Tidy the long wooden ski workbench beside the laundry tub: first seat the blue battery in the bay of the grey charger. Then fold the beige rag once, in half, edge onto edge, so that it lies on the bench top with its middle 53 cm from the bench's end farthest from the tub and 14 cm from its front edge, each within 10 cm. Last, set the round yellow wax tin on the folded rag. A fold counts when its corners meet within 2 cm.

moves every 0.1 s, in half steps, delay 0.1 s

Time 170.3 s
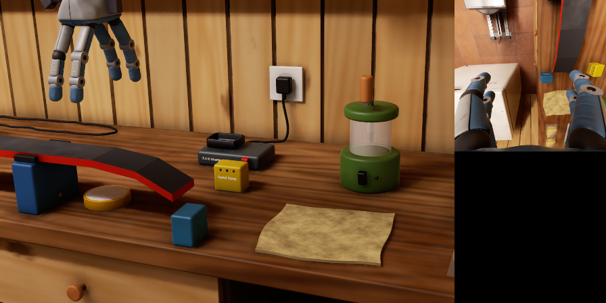C518 R452552503501600500545500589126t518426647i518574647m482574647r482426647e369467463

hold
R508514501t500504500i500496500m500496500r500504500
R522536504t500507500i500493500m500493500r500507500
R540562508500498500500t500510500i500491500m500491500r500509500
R553582512t500510500i500490500m500490500r500510500
R559594514500498500500t500508500i500490500m500490500r500510500
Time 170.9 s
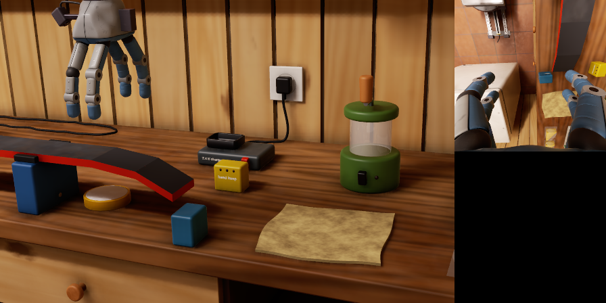C518 R459563505500600500544500590110t518437647i518563647m482563647r482437647e378471467

R561598513500498500500t500506500i500489500m500489500r500511500
R561598513t500505500i500489500m500489500r500511500
R563598512500498500500t500506500i500490500m500490500r500510500
R560594511502498499500t500507500i500496500m500496500r500504500
R554586510502498499500t500508500i500497500m500497500r500503500
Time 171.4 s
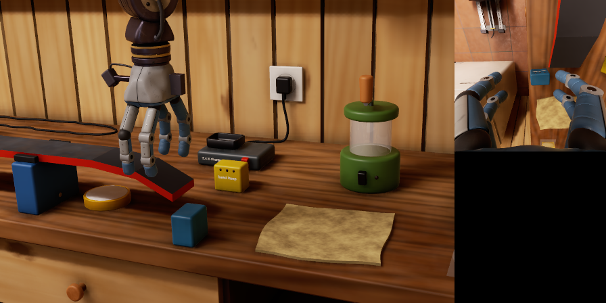C518 R475588508499600500542501591085t518448647i518549647m482549647r482451647e397487474

R544568510t500501500i500493500m500493500r500507500
R530548508499498498500t500510500i500477498m500477498r500523498
R518528504t500499500i500500499m500500499r500500499
R510516503t500499500i500505500m500505500r500495500
R506508501t500498499i500512500m500512500r500488500
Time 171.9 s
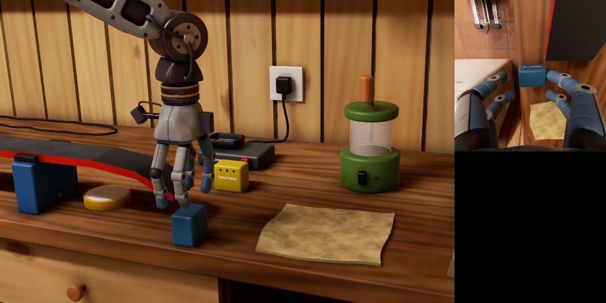C518 R482600510500600499541501591073t518452647i518541647m482541647r482459647e405496476

hold
hold
R500502500i500501500m500501500r500499500
R503520500500498500500
R506538498
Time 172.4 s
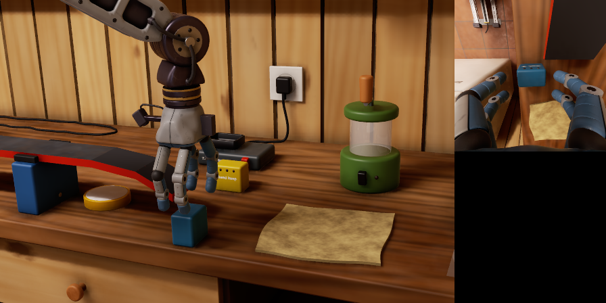C518 R483602510500600500541500591078t518453646i518547646m482547646r482453646e405497477

R506546498500498500500
R503542500
R500540500
R500534500
R500520500
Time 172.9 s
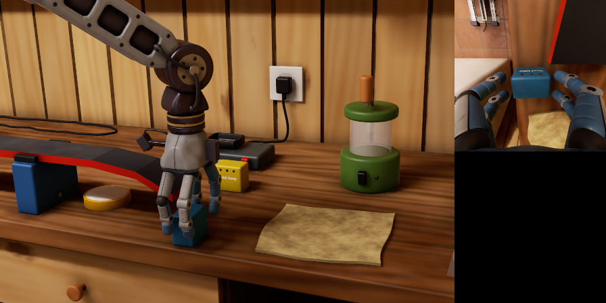C518 R484613510500600500540500592078t518453646i518547646m482547646r482453646e409502478

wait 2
R500500500
Rt500502500i500498500m500498500r500502500
Rt500506500i500494500m500494500r500506500
Rt500509500i500491500m500491500r500509500
Rt500510500i500489500m500489500r500511500
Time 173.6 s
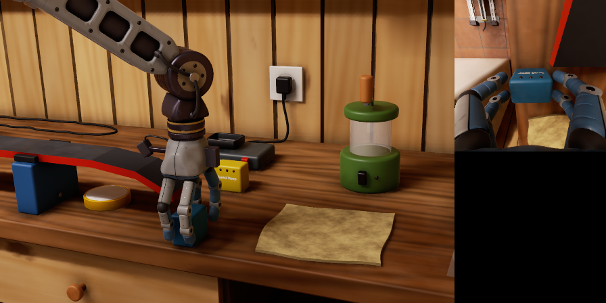C518 R484613510500600500540500592067t518459646i518542646m482542646r482458646e409502478

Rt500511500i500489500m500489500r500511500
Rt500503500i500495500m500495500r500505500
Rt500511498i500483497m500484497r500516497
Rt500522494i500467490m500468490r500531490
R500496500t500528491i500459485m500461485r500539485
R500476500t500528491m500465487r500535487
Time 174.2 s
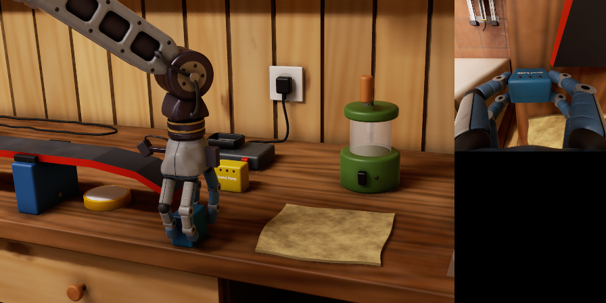C518 R484613510500600500540500592054t519465646i518535646m482516641r482485641e409502478

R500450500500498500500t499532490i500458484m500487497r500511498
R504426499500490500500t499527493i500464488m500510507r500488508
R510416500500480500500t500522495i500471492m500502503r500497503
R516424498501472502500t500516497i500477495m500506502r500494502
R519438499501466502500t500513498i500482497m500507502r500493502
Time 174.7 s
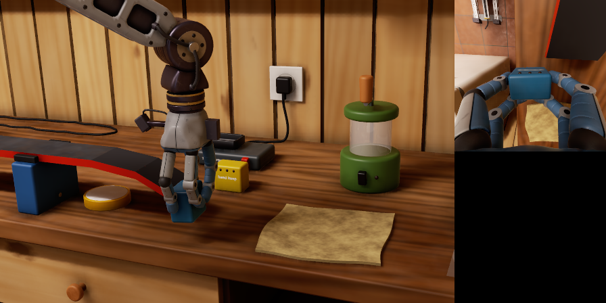C518 R485598510500600500531500595054t518465646i518535646m482511642r482489642e405497476

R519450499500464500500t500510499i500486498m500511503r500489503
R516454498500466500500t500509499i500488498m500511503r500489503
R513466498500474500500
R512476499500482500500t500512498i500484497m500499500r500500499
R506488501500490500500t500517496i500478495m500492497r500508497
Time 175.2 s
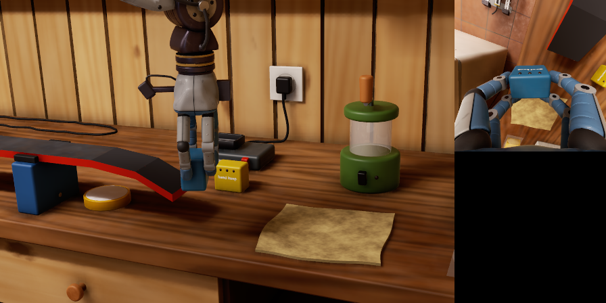C518 R489586509500600500504500600055t518465647i518536647m482523645r482477645e406496475

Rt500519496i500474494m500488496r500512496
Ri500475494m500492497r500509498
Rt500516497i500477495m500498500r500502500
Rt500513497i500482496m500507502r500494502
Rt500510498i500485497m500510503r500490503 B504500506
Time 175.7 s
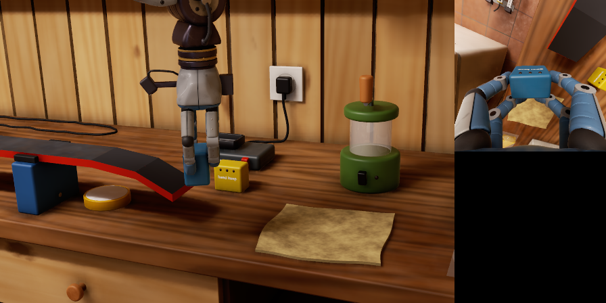C518 R490586509500600500501500600054t518466647i518536647m482514642r482487642e406497475

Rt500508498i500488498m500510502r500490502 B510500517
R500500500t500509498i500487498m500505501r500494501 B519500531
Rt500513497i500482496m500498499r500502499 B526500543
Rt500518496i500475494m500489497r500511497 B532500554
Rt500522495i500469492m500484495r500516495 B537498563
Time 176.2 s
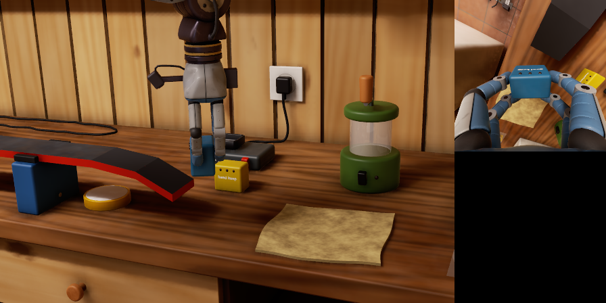C518 R493586527500600500491500600055t518465647i518536647m482521644r482479644e414496487

Rt500521495i500470492m500488496r500511496 B541496571
Rt500518496i500474494m500499500r500502500 B544494576
Rt500514497i500479496m500511504r500491504 B545491580
Rt500511498i500484497m500516505r500487505 B544488581
Rt500509498i500487498m500514504r500488503 B542486580
